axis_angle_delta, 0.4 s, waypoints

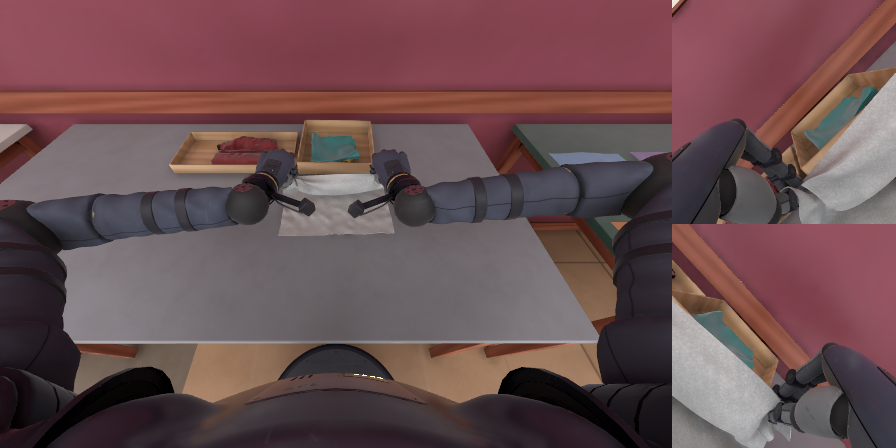R 573 -110 101, 58 -4 -82, 80 21 56, 0, tips 16 43 126, 25 52 126, 8 52 127, -10 43 56, -22 41 51. L 575 121 101, 57 0 -82, -81 21 -56, 0, tips 15 -35 125, 24 -48 125, 8 -49 127, -10 -43 56, -22 -41 51. Base. Head 0 54. Camera 123 0 508, 58 0 -81, 0 -100 0

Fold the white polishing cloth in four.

right position: -3.5 0.0 -2.0; rotation: 0.02 -1.00 0.01 4.4; thumb: 0.1 2.3 -0.9; index: -0.4 -1.0 -0.4; middle: -0.2 -1.1 -0.6; ring: 0.0 0.0 0.0; little: 0.0 0.0 0.0
left position: -3.4 0.0 -1.9; rotation: 0.09 -1.00 0.00 4.5; thumb: 0.2 -2.1 -0.8; index: -0.3 0.9 -0.4; middle: -0.3 1.0 -0.6; ring: -0.1 0.1 0.0; little: 0.1 0.1 0.1
base: 0.0 0.0 0.0
